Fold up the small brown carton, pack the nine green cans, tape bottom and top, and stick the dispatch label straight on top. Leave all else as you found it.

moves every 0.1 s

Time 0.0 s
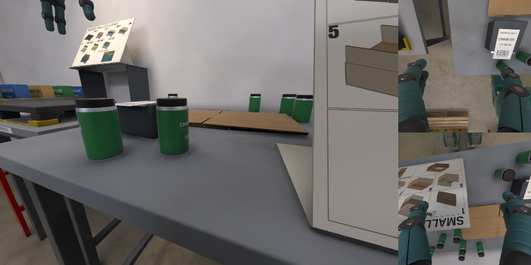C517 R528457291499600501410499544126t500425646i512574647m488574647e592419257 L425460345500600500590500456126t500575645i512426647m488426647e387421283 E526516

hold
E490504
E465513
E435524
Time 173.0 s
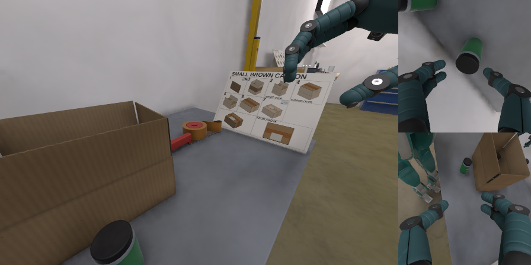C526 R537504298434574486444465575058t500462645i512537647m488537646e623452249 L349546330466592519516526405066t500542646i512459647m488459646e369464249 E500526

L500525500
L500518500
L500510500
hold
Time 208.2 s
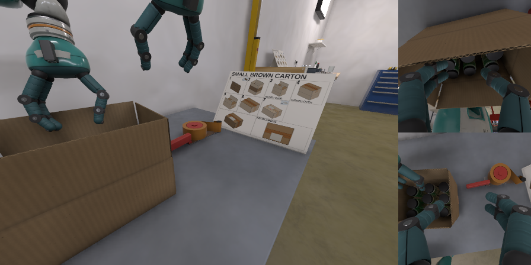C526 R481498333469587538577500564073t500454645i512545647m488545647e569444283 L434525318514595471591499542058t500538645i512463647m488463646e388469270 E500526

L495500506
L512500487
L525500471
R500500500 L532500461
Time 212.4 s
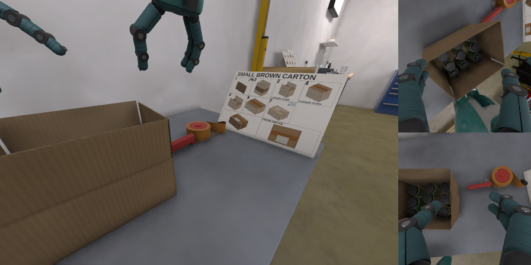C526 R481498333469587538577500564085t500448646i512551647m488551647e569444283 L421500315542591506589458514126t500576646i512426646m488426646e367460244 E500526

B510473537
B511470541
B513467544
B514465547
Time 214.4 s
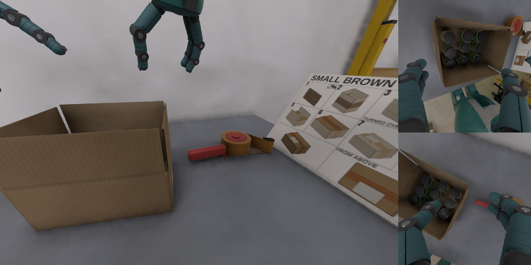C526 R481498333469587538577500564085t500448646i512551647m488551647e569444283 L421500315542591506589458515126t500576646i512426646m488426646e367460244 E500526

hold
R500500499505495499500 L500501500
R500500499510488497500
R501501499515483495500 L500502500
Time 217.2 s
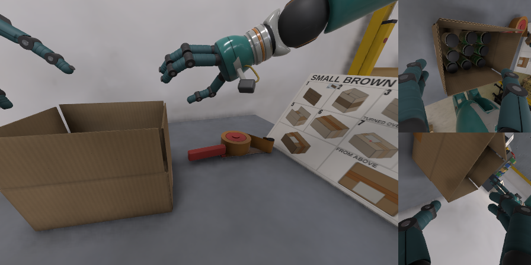C526 R489511329412547509462443428085t500448646i512551647m488551647e591453278 L420507317542591506589458515126t500576646i512426646m488426646e367463245 E500526

R501511500521477493500 L500502500
R501512500521477493500 L500503501
R501513499521477494500 L500504501
R501513499520477494500 L500503501
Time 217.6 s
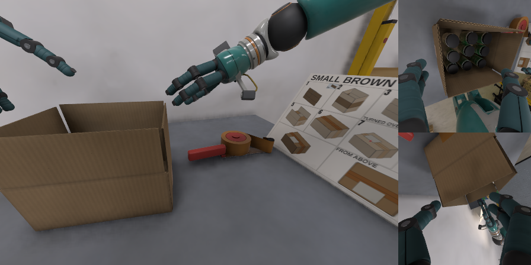C526 R490517328417555495488473404085t500448646i512551647m488551647e586457281 L420509317542591506589458515126t500576646i512426646m488426646e367464245 E500526

R500513500520478494500 L500503500
R500511500517482495500 L499502500
R500509500512486496500 L499502500
R500505500506492498500
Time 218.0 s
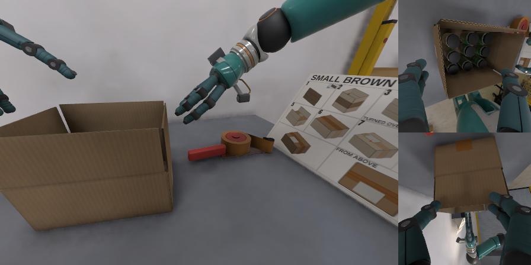C526 R490521328423563488512496401085t500448646i512551647m488551647e581459283 L420509317542591506589458515126t500576646i512426646m488426646e367464245 E500526

R500502500502498499500
hold
hold
R492508499 L508515502
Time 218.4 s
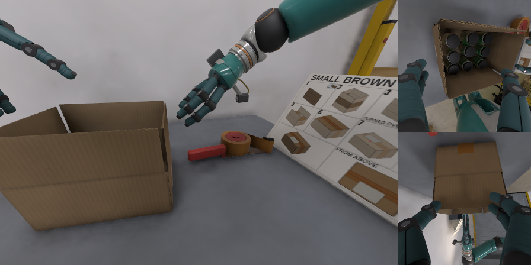C526 R490522328425565487517499401085t500448646i512551647m488551647e581459283 L420510317542591506589458515126t500576646i512426646m488426646e367464245 E500526

R483515498 L517528504
R475514497500500498500 L522524505
R471506496501500497500 L524511507
R469505495501500496500 L525506507
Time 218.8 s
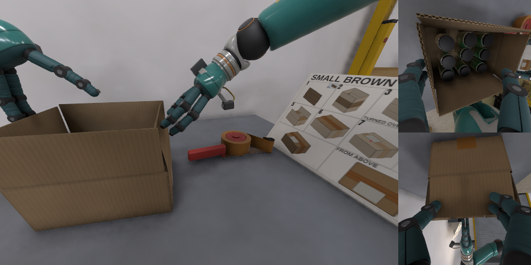C526 R481527327426567487517499401085t500448646i512551647m488552647e573461285 L429518319542591506590458515126t500576646i512425646m488426646e370469250 E500526

R469509494501500495500 L525509507500500502500
R471513495501500495500 L524516508500500504500m500502501
R476516496501501495500 L524522509499500506500i500504502m500503502
R481518497501501495500m500499500 L521526508498500509500i500505502m500504502
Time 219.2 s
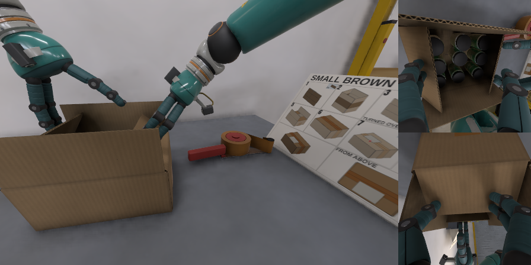C526 R470532325432572487518499402085t500448646i512551646m488551647e561461287 L439524323535593505592465516126t500576646i512423645m488423645e376472258 E500526

R485518497501501495500 L517529507498501512500i500506503
R489516498501501496500 L512531507498501515500m500505503
R494512499501501497500 L509531507498501517500i500505502m500504502
R500504500501501498500e495495499 L505527507498501516500
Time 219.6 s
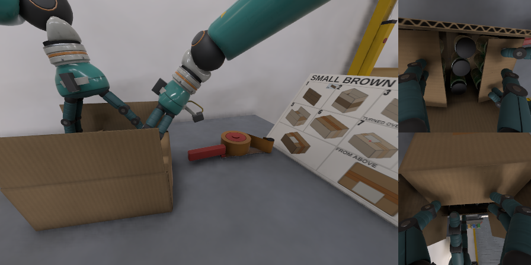C526 R465538324436576488517499402085t500448646i512552646m488551646e554463287 L444537325513599501598487517126t500576646i512426647m488426647e387476269 E500526

R506494501i500499501e503489499 L503522506499501514500m500503501
R517477503503500500500 L500513504500500508500
R525461503506499501500 L499510502t500499500
R523451500514498504500
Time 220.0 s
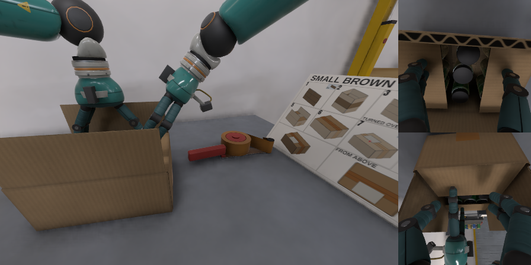C526 R472529325437577492517504402085t500448646i512551647m488551646e561454286 L445541327501600500599499516126t500576645i512427647m488426647e393477274 E500526

R517452495522497506500 Lt500498500m500502500
R513456490525496506500
R509461486526495506500
R504471482526495506500 Lt500498501i500502501
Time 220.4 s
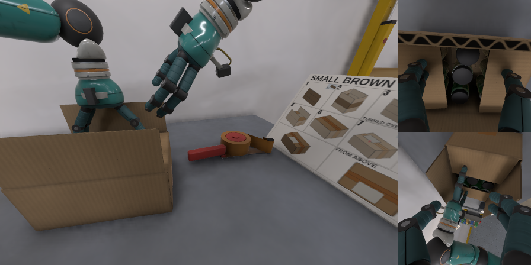C526 R478509321430570515521540411085t500448646i512551647m488551646e576435278 L445542327501600500599499516126t500576645i512427647m488426646e393477273 E500526

R500479478526496507500
R498482476526496507500
R497483477526496507500 L498504501500500501500t500498501
R497485479526496507500e481475487
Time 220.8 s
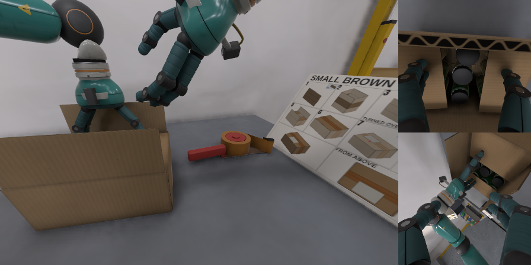C526 R477501312423555533521570432085t500448646i512551647m488551646e572419269 L445542327501600500599499516126t500576645i512426647m488426646e393477273 E500526

R496488481526496506500e486490496 Lt500497501i500502501
R492497486526496506500e489511510
R488508491527496507500e491532524
R486511493527496507500e494544529 Lt500497502m500501501
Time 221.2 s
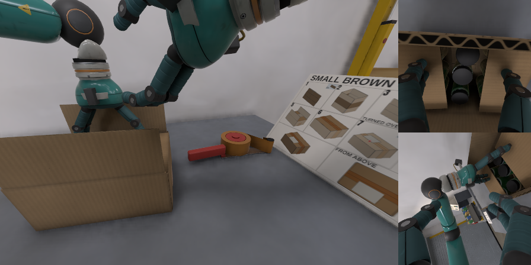C526 R474498304416531545516593466085t500448646i512551647m488551646e567422273 L445542327501600500599499516126t500575645i512426647m488427646e393477274 E500526

R486511494524496507500e493544525
R491506496515497504500e494527514
R497501499506499502500
R500502500
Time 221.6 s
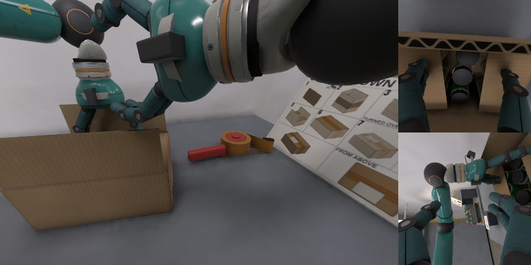C526 R470501302412511547510599495085t500448646i512551647m488551646e565434280 L445542327500600500599500516126t500575646i512427647m488426647e393477273 E500526

L498503500i500501500
hold
Lt500499500
R499501501
Lm500501500
hold
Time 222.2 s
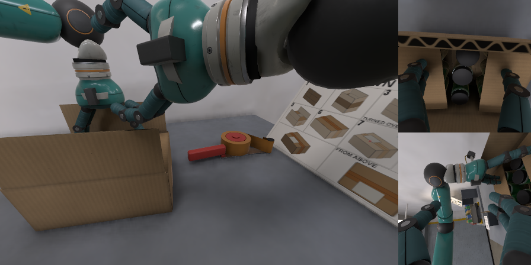C526 R469501302412511547509599495085t500448646i512551647m488551646e565434280 L445542327500600500599500516126t500575645i512427647m488427647e393477273 E500526

R500501500
hold
Li500501500
R499504500 Li500501500m500500501
R498511500500502500500 Li500500501
R498514503 Li500500501
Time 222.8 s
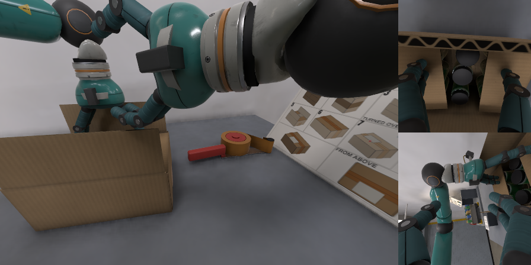C526 R469502302413511547509599495085t500448646i512551647m488551646e564437281 L445542327500600500599500516126t500575645i512426646m488426647e393477273 E500526

R498512509
R498509514 Lm500500499
R497508519m500502500e507512503 Li500500499
R496509524m500505500e509516504
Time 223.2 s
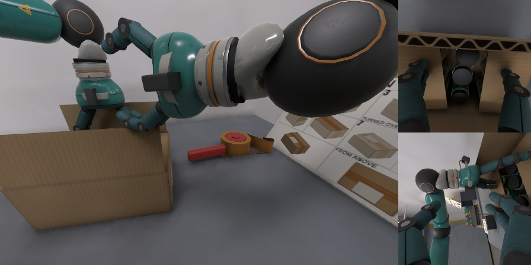C526 R468506306413511549509599495082t500448646i512550647m488546647e564441282 L445542327500600500599500516126t500575645i512426647m488426647e393477273 E500526

R496512525i500501499m500507499
R496516525m500508499
R496521522i500502499m500511499
R498520515i500503499m500513499
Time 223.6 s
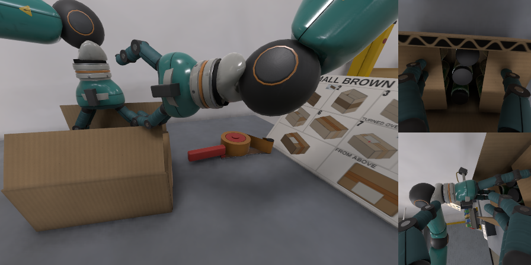C526 R467510317413511549510599494081t500448646i512549647m488544647e565448284 L445542327500600500599500516126t500575645i512426646m488426646e393477273 E500526

R499514505m500515498
Rm500516498
Ri500504499m500517497 Li500501501
Rm500518497 Lm500501501
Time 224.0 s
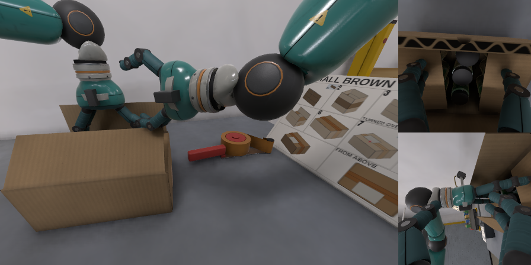C526 R466512320413510549510599496082t500448646i512550646m488545648e565449285 L445543327500600500599500516126t500575645i512426646m488426646e393477273 E500526

Rm500518496 L497489501t500491500i500510500m500510500
Ri500503500m500519496 L496466502499501500500t500488500i500512500m500513500
L493448502t500488500i500512500m500512500
Rm500520495 L488441502500501500500t500492500i500511500m500511500
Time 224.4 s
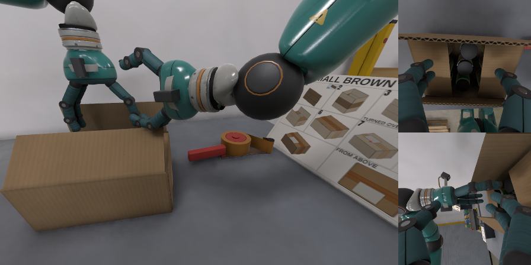C526 R466512320413510549509599496084t500448646i512553646m488547648e565449284 L444530327500600499599500515109t500564646i512438647m488438647e392471273 E500526

R501508496i500500501m500520495 L485446504501499499500t500493500i500512500m500511500
R501510497i500498500m500521495 L485453509503495495500t500494500i500505500m500505500
R501512498 L486461516506490490500t500494500i500504500m500504500
R501513498m500521495 L489469523509486485500t500498500i500503500m500503500
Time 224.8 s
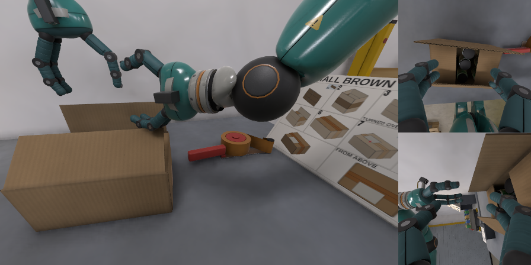C526 R466513321413510549509600496084t500448646i512551646m488548647e565450285 L437507332511599507596488524091t500555646i512447647m488447647e388462270 E500526

R501514498 L491474527511483482500t500492501i500512500m500512500e485495487
R501514498m500522494 L492476528512482482500t500498500i500502500m500502500
R501515497 L495481524513482482500t500497500i500502500m500502500
R501513498m500520494 L501493517513482481500t500501499i500496500m500496500
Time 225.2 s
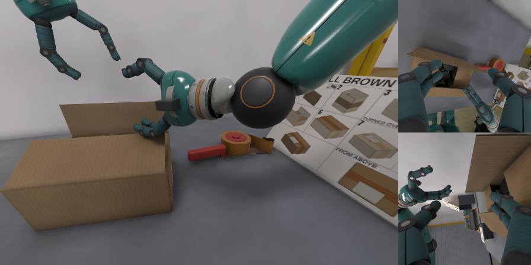C526 R466516321413511548510599495089t500448646i512551646m488558645e564452285 L435498344532590530579457543082t500551646i512452647m488452647e382461264 E500526

R501511500m500515496 L505503512512483481500i500497500m500497500
R500510502m500510498 L507508510512483482500
R500510503m500507499e496505501 L508510510512482482500
R500510503m500504500 L509510509512482481500
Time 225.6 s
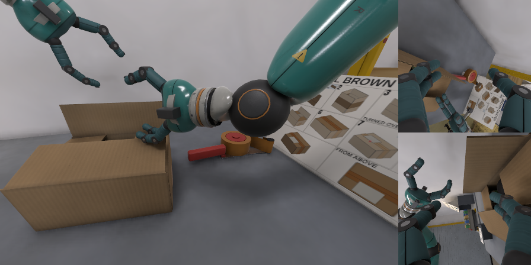C526 R466519322413511549509599494091t500448646i512551646m488562644e563455286 L439500349543571555550430551086t500552646i512450647m488449647e374467256 E500526

R500514502m500502500 L508512507510486484500
R500521503m500499501 L506516504507491489500
R500522503m500498501 L503519502504495494500
R500515501m500498501 L501520500
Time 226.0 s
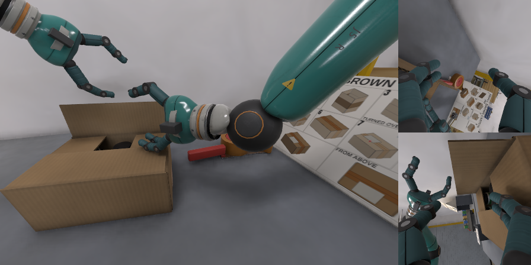C526 R466526323413511549510599494088t500448646i512551646m488557646e562461287 L441506351545559567533419549086t500552646i512450647m488449647e371473251 E500526

R499508501m500498501 L501516496
Rm500498500 L501513491
R500499500m500499500 L501511487
R500493499 L503511482
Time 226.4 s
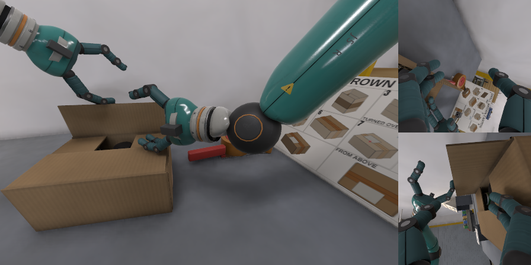C526 R466526324413511549510599494086t500448646i512551646m488551647e562462287 L441510347545559567533419548082t500552646i512450647m488456647e369475249 E500526

R500485497m500501500e500485499 L504510480m500493500
R500477494 L504509482m500490500
R501472491 L503508485m500488499
R502471487i500501500m500499500 L503508488i500498499m500487499
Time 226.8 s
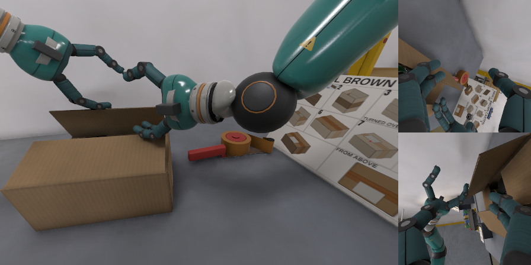C526 R466515320413511549510599494086t500448646i512550646m488552647e564453286 L442512340545559567534419549082t500552646i512450647m488456647e367474245 E500526

R507472483e509473493 L503508489m500486499
R515473481e515472491 L502510489i500499500m500485499
R521475481e521475489 L502513488m500485498
R523480483 L502517487m500485498
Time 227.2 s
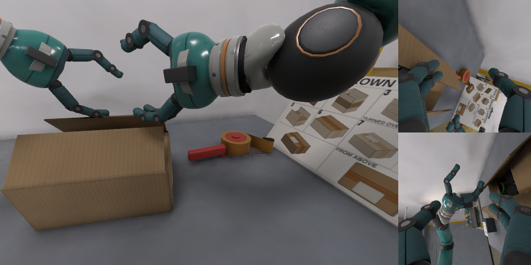C526 R473504312413511549510599494086t500448646i512551647m488552647e570441282 L443515335545559567533419549085t500552646i512449647m488452647e365474243 E500526

R518486488 L501524487m500485498e497507493
L501532486
L500531489
L499523494
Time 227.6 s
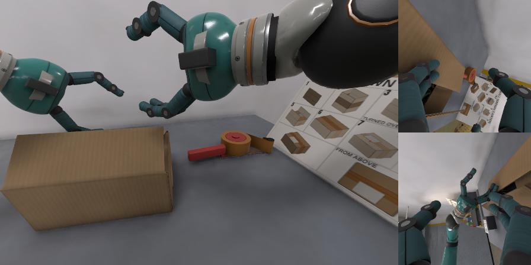C526 R476502310413511549510599494086t500448646i512551647m488552647e575438279 L444524330545559567533419549088t500552646i512449647m488446646e364478240 E500526

L498501503m500492499
L497473513m500493499
L496452518m500495499
L497445517500500500500m500498499e503471508
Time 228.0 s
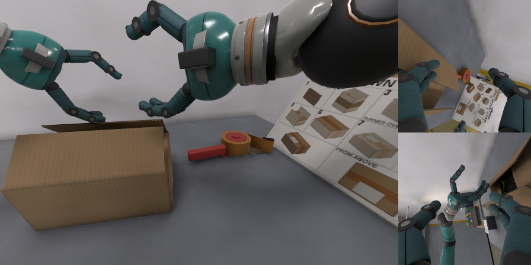C526 R476502310413511549509599495086t500448646i512551647m488552647e575438279 L443515334545559567533419549090t500552646i512449647m488441646e365474241 E500526

L498457512m500502500
L499479505m500507501
R500500500 Lm500508501
hold
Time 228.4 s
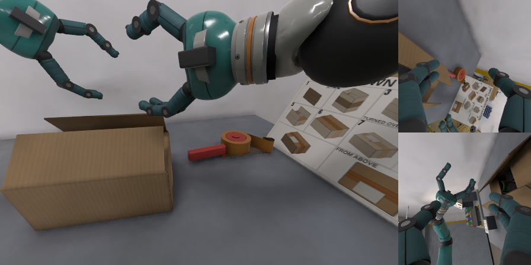C526 R476501310413511549509599495086t500448646i512551647m488552647e575438279 L443503337545559567533419549087t500552646i512449647m488447646e366468243 E500526

hold
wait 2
L500502500
hold
hold
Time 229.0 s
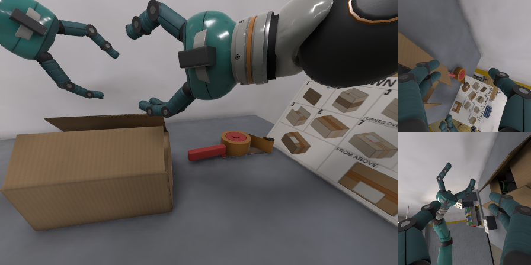C526 R476501310413511549509599495086t500448646i512551647m488552647e575438279 L443503337545559567533419549086t500552646i512449647m488449646e366468243 E500526

hold
B500500503
B500500513
B500500527
B500500541
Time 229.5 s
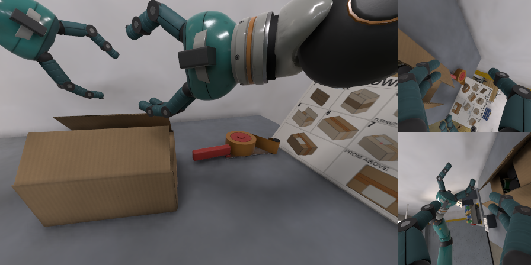C526 R476501310413511549509599494086t500448646i512551647m488552647e575438279 L443503337545559567533419549086t500552646i512449647m488449646e366468243 E500526

B501499552
B501499561
B501499568
B501499572
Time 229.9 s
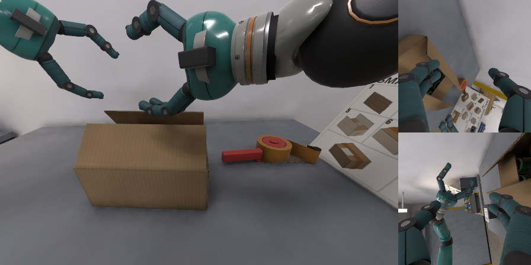C526 R476501310413511549509599494086t500448646i512551647m488552647e575438279 L443503337545559567533419549086t500552646i512449647m488449646e365468243 E500526

B501499573
B500500571
B500500565
B501499557
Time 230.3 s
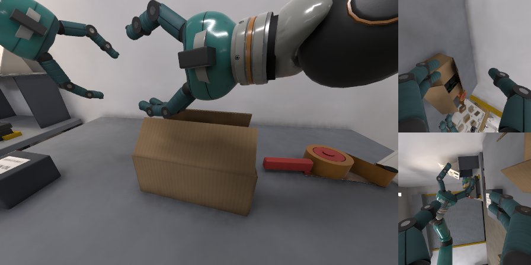C526 R476501310413511549509599494086t500448646i512551647m488552647e573438281 L443503337545559567533419549086t500552646i512449647m488449646e365468240 E500526

B501499547
B500500536
B500500522
L499500500
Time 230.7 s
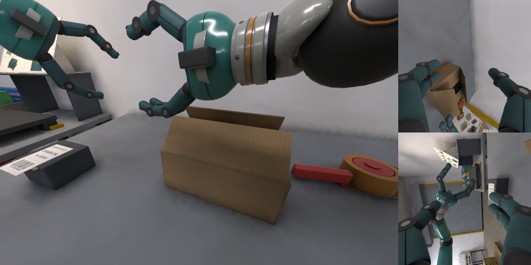C526 R476502310413511549509599494086t500448646i512551647m488552647e575438280 L443503337545559567533419549086t500552646i512449647m488449646e365468242 E500526

hold
hold
hold
hold
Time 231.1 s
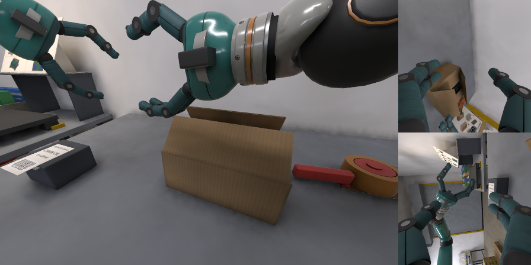C526 R476502310413511549509599494086t500448646i512551647m488552647e575438279 L443503337545559567533419549086t500552646i512449647m488449646e366468243 E500526

R504495503496506501500t500505500i500495500m500495500
R510490508492512502500t500512500i500488500m500488500
R515484511488518501500i500488500m500488500
R520483513485523501500t500508500i500495500m500495500e496469486
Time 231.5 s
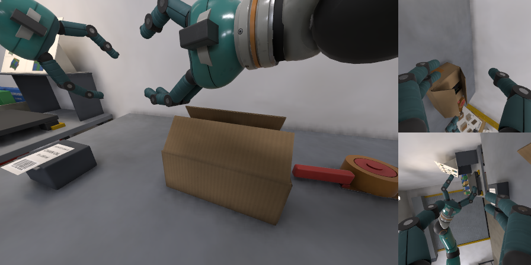C526 R480498313422516561506598482067t500457646i512542647m488542647e576433277 L443503337545559567533419549086t500552646i512449647m488449646e366468243 E500526

R524482512483525501500i500496500m500495500e494463481
R528484510482525500500i500493500m500492500
R533486509482525498500i500498500m500497500
R539491507482524497500t500506499i500496499m500497499
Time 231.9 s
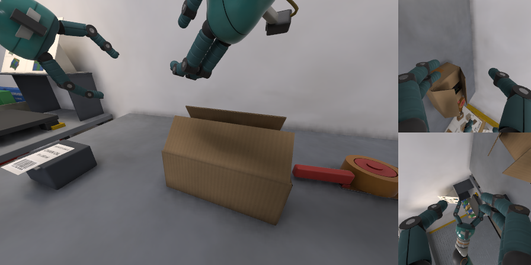C526 R493491318448534579494590457058t500461646i512536647m488536647e575417267 L443503337545559567533419549086t500552646i512449647m488449646e366468243 E500526

R547496504482523496500t500501500i500502500m500502500
R554501501481522495500e521482473
R557506498482519494500e538499481
R558512497483516494500e544511487
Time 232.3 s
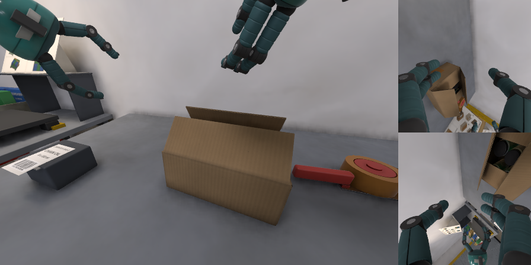C526 R513491319474555579484578440058t500462646i512537646m488537647e585409256 L443503337545559567533419549086t500552646i512449647m488449646e366468243 E500526

R558519497483513494500t500499500e544517489
R556520496485510495500e543520487
R555522496486508496500e542526487
R555527497486506496500e540531488
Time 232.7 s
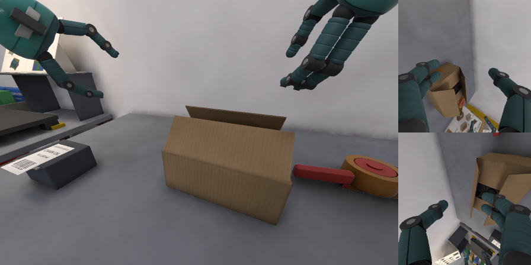C526 R542500317493576565477562425059t500461646i512538647m488538647e604419250 L443503337545559567533419549086t500552646i512449647m488449646e366468243 E500526

R554530498486504496500e536531487
R552531499486503497500e529527487
R550534500485502498500e524525489
R548535502485501500500e518522492
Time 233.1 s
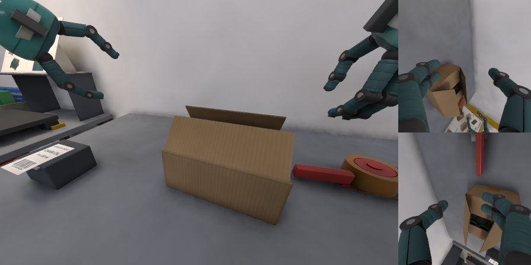C526 R563513316499587550475548416059t500461646i512538647m488538647e618431245 L443503337545559567533419549086t500552646i512449647m488449646e366468243 E500526

R546538504485500501500e514523497
R544542505484498503500
R540546506482497506500
R535546508481496508500
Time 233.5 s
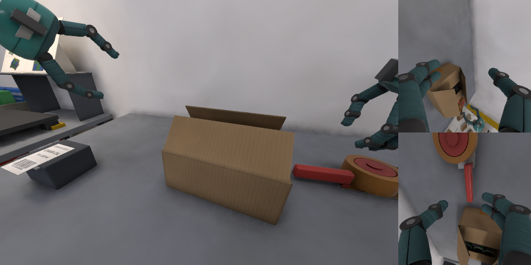C526 R585533317494597524475521406059t500461646i512538647m488538647e621441246 L443503337545559567533419549086t500552646i512449647m488449646e366468243 E500526

R523539507484496510500
R512528504488497510500
R504514502494498506500
R500504501498499502500
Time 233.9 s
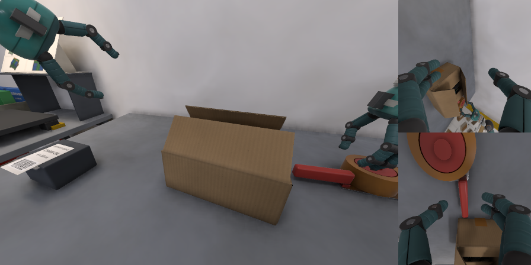C526 R591546319480598505478500403059t500461646i512538647m488538647e620451254 L443503337545559567533419549086t500552646i512449647m488449646e366468243 E500526

hold
hold
hold
hold
R501499500
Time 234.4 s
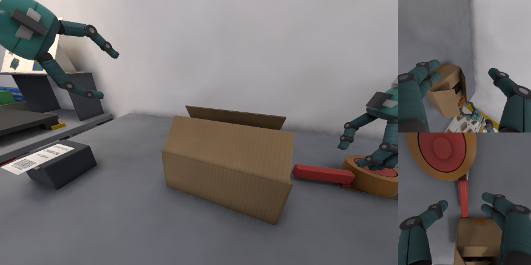C526 R591546319480598504478500402059t500461646i512538647m488538647e620451254 L443503337545559567533419549086t500552646i512449647m488449646e366468243 E500526

R502499499
hold
R500500500
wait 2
R500514500t500508500i500492500m500492500
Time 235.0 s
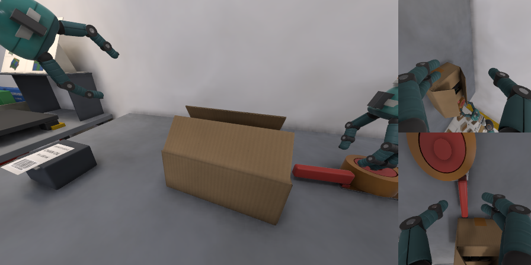C526 R591546319480598504478500402059t500461646i512538647m488538647e620451254 L443503337545559567533419549086t500552646i512449647m488449646e366468243 E500526

R499529501t500503500i500498500m500498500e495512510
R499535500t500511498i500492499m500492499e494515512
R500532501t500505500i500495500m500495500e495516510
R500527500t500505500m500495500
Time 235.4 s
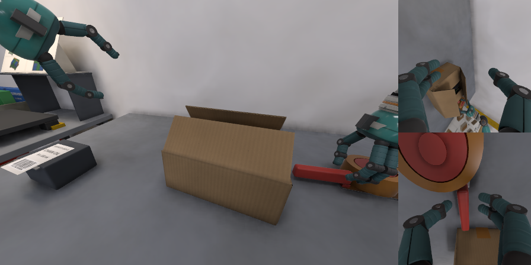C526 R591559319480598504478499402043t500470645i512531646m488531646e618458258 L443503337545559567533419549086t500552646i512449647m488449646e366468243 E500526

R500519500t500500501i500499500m500499500
R500510499t500510498i500493499m500493499
Rt500501500i500498500m500498500
R500500500t500505499i500496500m500496500
